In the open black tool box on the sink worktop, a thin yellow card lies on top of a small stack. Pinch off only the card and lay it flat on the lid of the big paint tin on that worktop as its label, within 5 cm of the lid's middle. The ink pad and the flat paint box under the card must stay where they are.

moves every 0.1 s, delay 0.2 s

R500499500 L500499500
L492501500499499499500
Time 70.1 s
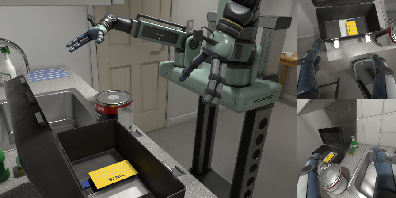C523 R436544502469529409411525538126t500425646i512574647m488574647e478533564 L532552399457590492469494595126t500575645i512426647m488426647e565508425

L481504501498497498500t500499500i500501500m500501500
L466508501497495497500t500495500i500505500m500505500
L453512502496493496500t500494500i500506500m500506500
L444517502495491496500t500494501i500501500m500501500
L439522502494490497500t500492502i500505502m500505502
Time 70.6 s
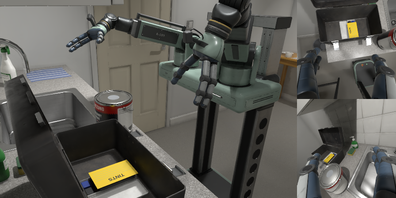C523 R436544502469529409411525538126t500425646i512574647m488574647e478532564 L524554399460591488465497594125t500572646i512429647m488429647e560508427

L439527501494490497500t500496500i500506500m500506500
L440532500494491498500t500492499i500511500m500511500
L444538499494491499500t500493499i500509499m500509499
L448543499494491499500t500493499i500509499m500509499
L454549498497493499500t500495499i500503499m500503499
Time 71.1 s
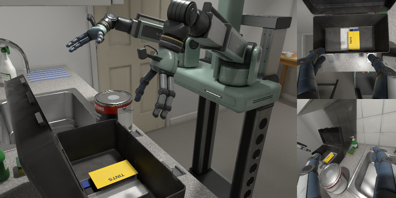C523 R436544502469529409411525538126t500425646i512574647m488574647e478532564 L499565398467591476453506588105t500562646i512440647m488440647e536516431

L460553497501496497500t500495500i500504500m500504500
L467556495507498494500t500502500
L472556495512500489500t500494501i500510500m500510500
L478553495514500487500t500497500i500503500m500503500
L483549495514500487500t500496500i500502500m500502500
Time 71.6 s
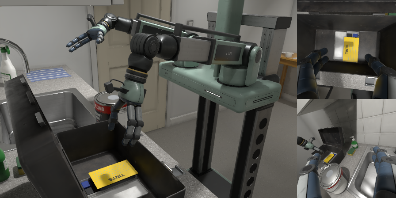C523 R436544502469529409411525538126t500425646i512574647m488574647e478532564 L481587396475593475446508584092t500556646i512447647m488447647e516532431

L489541496511500490500t500488500i500507500m500507500
L493531497508500493500t500500499i500498500m500498500
L497519498
hold
Lt500503500
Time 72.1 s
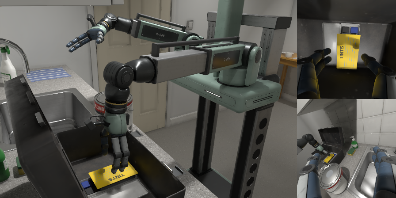C523 R436544502469529409411525538126t500425646i512574647m488574647e478532564 L475606395490599492447502585078t500548646i512453647m488453647e500546418

L500500500
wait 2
L502508502502501497500
L503516504503501494500
L503522505504501493500
L502522504504500494500
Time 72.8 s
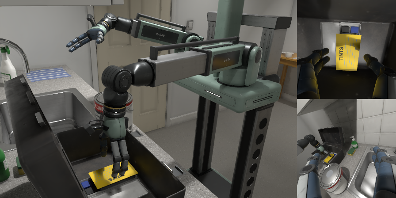C523 R436544502469529409411525538126t500425646i512574647m488574647e478532564 L475608395491599493447501585086t500552645i512449647m488449647e499548417

L502518502503500496500
L502513501
L501507501
hold
hold
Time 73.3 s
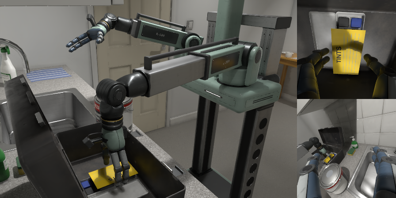C523 R436544502469529409411525538126t500425646i512574647m488574647e478532564 L476617396498600498448501585086t500552645i512449647m488449647e495555415

Lt500493500i500504500m500504500
hold
Li500504500m500504500
Lt500498500i500505500m500505500
Li500505500m500505500
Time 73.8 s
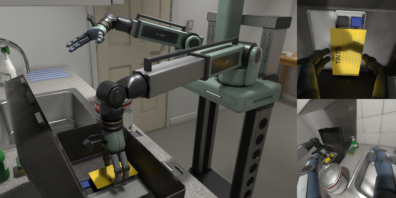C523 R436544502469529409411525538126t500425646i512574647m488574647e478532564 L476618397499600498448501585077t500547645i512452647m488452647e495556415

Li500505500m500505500
Lt500501500i500501500m500501500
Lt500499500
hold
Lt500497500i500502500m500502500
hold
Lt500497500
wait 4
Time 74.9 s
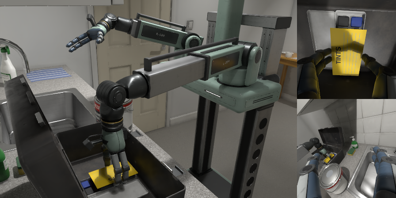C523 R436544502469529409411525538126t500425646i512574647m488574647e478532564 L476618397499600498448501585074t500547645i512456647m488456647e495556415

hold
L500490500
L500480500
L499467501
L498457503
L496448506499500501500
L495442510499500502500
L494440516498500505500
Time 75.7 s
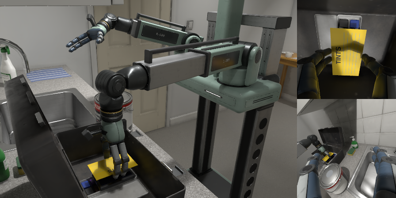C523 R436544502469529409411525538126t500425646i512574647m488574647e478532564 L476609397498600498448501585074t500547645i512456647m488456647e495548415

L494442524496500508500
L495447534495500510500
L496454542494500511500
L498464550494500512500
L499473556494500513500
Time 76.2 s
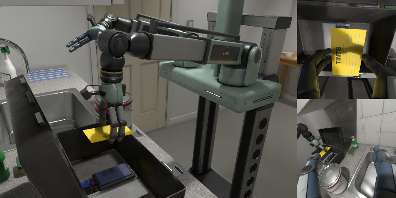C523 R436544502469529409411525538126t500425646i512574647m488574647e478532564 L473584404490599493448501585074t500547645i512456647m488456647e498528425

L501482560495500512500
L501489561495500511500
L501494555496500509500
L500497546497501506500
L500498529
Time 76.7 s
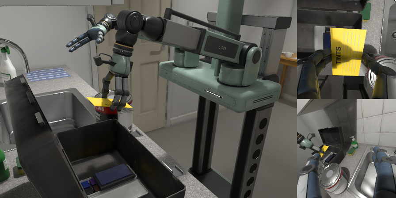C523 R436544502469529409411525538126t500425646i512574647m488574647e478532564 L472573428473595484448499585074t500547645i512456647m488456647e508522451

L499499515500500502500
L500499504500500501500
L500500501
hold
hold
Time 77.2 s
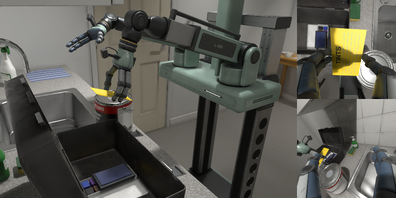C523 R436544502469529409411525538126t500425646i512574647m488574647e478532564 L471572440468593482448499585074t500547645i512456647m488456647e512523464

L499499513502500497500
L497500527504500494500
L496501542507500488500
L495504550509500484500
L494509554510500482500
L494514553510500482500
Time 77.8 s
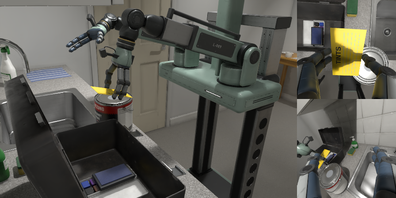C523 R436544502469529409411525538126t500425646i512574647m488574647e478532564 L471573448473595485448499586074t500547645i512456647m488456647e508522468

L496519545508500486500
L497523534505500491500
L499522521503500495500
L500518511
L500511504
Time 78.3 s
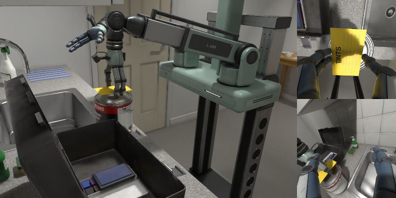C523 R436544502469529409411525538126t500425646i512574647m488574647e478532564 L468580470496600498448500585074t500547645i512456647m488456647e494526479

hold
hold
hold
hold
L500500500t500499500i500501500m500501500
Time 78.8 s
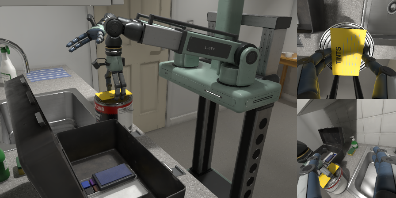C523 R436544502469529409411525538126t500425646i512574647m488574647e478532564 L468584472497600499448499585074t500547645i512456647m488456647e493529480

Lt500501500i500500501m500500501
Lt500502500i500498500m500498500
L500497499t500504500i500496500m500496500
L501489500499500501500t500508500i500491499m500491499
L502479500499500503500
L507469502498500508500
L512462503497500513500
L518460505495500517500
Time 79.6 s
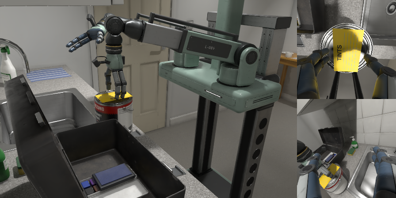C523 R436544502469529409411525538126t500425646i512574647m488574647e478532564 L468582472496600498448499585088t500554646i512448647m488449647e494526480

L522462506495500518500
L524469507496500516500
L524476506497500513500
L517485504
hold
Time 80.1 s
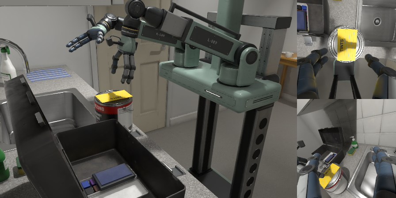C523 R436544502469529409411525538126t500425646i512574647m488574647e478532564 L475566474474596492449493586092t500555645i512447646m488447646e513517486

hold
L500499500
hold
hold
hold
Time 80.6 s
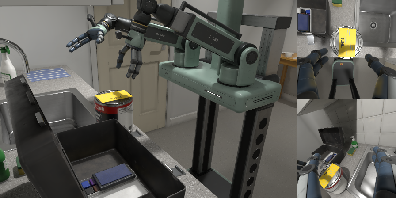C523 R436544502469529409411525538126t500425646i512574647m488574647e478532564 L479562475468594490449491586092t500555645i512447646m488447646e521515488

hold
hold
hold
hold
hold
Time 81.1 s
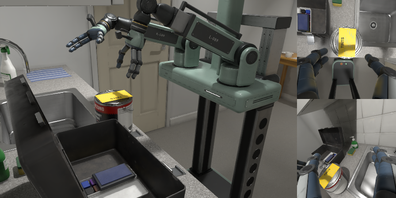C523 R436544502469529409411525538126t500425646i512574647m488574647e478532564 L479562475468594490449491586092t500555645i512447646m488447646e521515488

done
